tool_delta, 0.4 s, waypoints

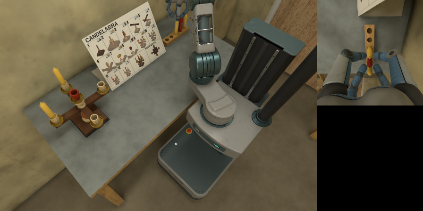R 118 775 1085, 0 100 0, 1 0 100, 33, tips 0 -26 158, 26 0 157, 0 26 157, -26 0 157. Base. Camera 938, 1 86 52, 100 -1 0

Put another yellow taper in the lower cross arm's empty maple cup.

R499499596500500500501t500500500i500500500m500501500r500500500 B500500500
